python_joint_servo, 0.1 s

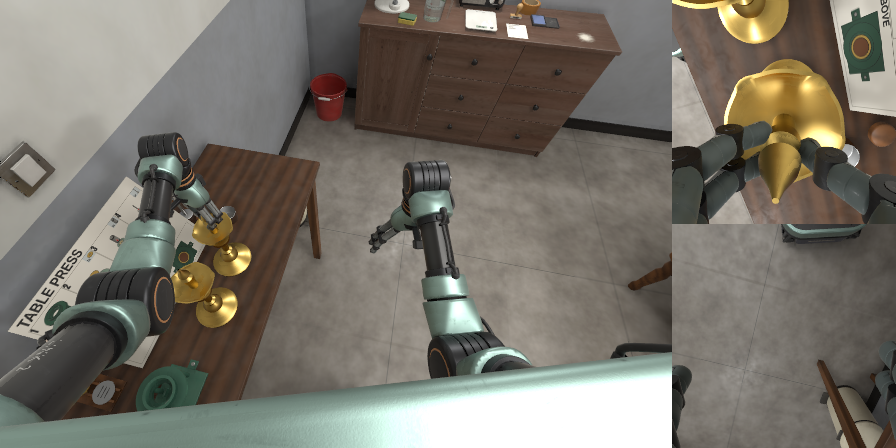R joints 13 -5 94 -5 -107 -90, 482 -208 1017, 0 0 -100, 0 100 0, 126, tips 0 -75 146, 12 74 147, -12 74 147. L joints 38 5 55 6 -95 -130, 601 282 1012, -4 -2 -100, 60 80 -4, 16, tips 0 17 144, 12 -16 146, -12 -15 146. Torso joints 945. Base. Camera 124 -8 1693, 53 -5 -84, -10 -100 0
right.servo_j([0.220, -0.092, 1.647, -0.094, -1.866, -1.578])
right.gripper.move(0.126)
right.move_thumb(0.000, -0.075, 0.146)
right.move_index(0.012, 0.074, 0.147)
right.move_middle(-0.012, 0.074, 0.147)
left.servo_j([0.663, 0.095, 0.958, 0.096, -1.657, -2.271])
left.gripper.move(0.016)
left.move_thumb(0.000, 0.017, 0.144)
left.move_index(0.012, -0.016, 0.146)
left.move_middle(-0.012, -0.015, 0.146)
torso.move(0.945)
base.move(0.000, 0.000, 0.000)

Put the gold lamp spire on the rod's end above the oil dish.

right.servo_j([0.220, -0.094, 1.648, -0.096, -1.867, -1.579])
left.servo_j([0.669, 0.084, 0.945, 0.061, -1.660, -2.760])
left.gripper.move(0.001)
left.move_thumb(0.000, -0.006, 0.133)
left.move_index(0.012, 0.005, 0.136)
left.move_middle(-0.012, 0.002, 0.138)
